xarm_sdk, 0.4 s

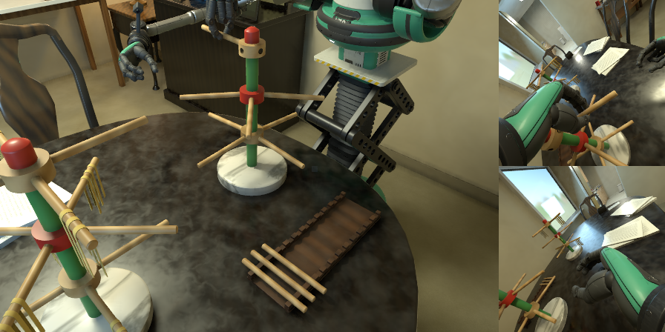R 638 -249 220, -11 96 -27, 99 11 1, 30, tips 15 24 124, 24 69 126, 6 69 125, -10 40 67, -21 39 59. L 527 -36 356, 14 2 -99, -99 1 -14, 8, tips 15 -34 124, 24 -57 125, 7 -56 126, -11 -43 56, -22 -41 51. Base. Camera 1019 674 627, -50 -61 -61, -78 63 0
right.set_servo_cartesian([637.6, -249.3, 220.1, 178.0, -74.3, 98.4])
right.set_gripper_position(269)
right.move_thumb(14.7, 23.9, 124.4)
right.move_index(23.8, 69.4, 125.6)
right.move_middle(6.2, 69.0, 125.5)
right.move_ring(-9.7, 40.2, 66.5)
right.move_little(-20.9, 38.7, 59.4)
left.set_servo_cartesian([526.8, -36.1, 356.0, -171.8, 1.3, -90.5])
left.set_gripper_position(68)
left.move_thumb(15.3, -34.0, 124.3)
left.move_index(24.1, -56.8, 125.4)
left.move_middle(6.6, -56.4, 125.7)
left.move_ring(-10.5, -42.7, 56.0)
left.move_little(-22.1, -41.4, 50.7)
base.move(0.0, 0.0, 0.0)

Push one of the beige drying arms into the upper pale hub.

right.set_servo_cartesian([637.8, -249.2, 220.0, 178.0, -74.3, 98.4])
right.set_gripper_position(265)
right.move_thumb(14.6, 24.0, 124.4)
right.move_index(23.7, 68.9, 125.8)
right.move_middle(6.2, 69.2, 125.5)
right.move_ring(-9.8, 40.2, 66.6)
right.move_little(-21.3, 39.3, 59.2)
left.set_servo_cartesian([526.9, -31.2, 355.8, -171.8, 1.3, -90.5])
left.set_gripper_position(0)
left.move_thumb(15.3, -43.0, 122.1)
left.move_index(22.4, -52.0, 123.5)
left.move_middle(6.1, -51.3, 123.6)
left.move_ring(-10.7, -43.0, 55.9)
left.move_little(-21.7, -41.4, 50.7)
base.move(-0.1, 0.1, 0.0)
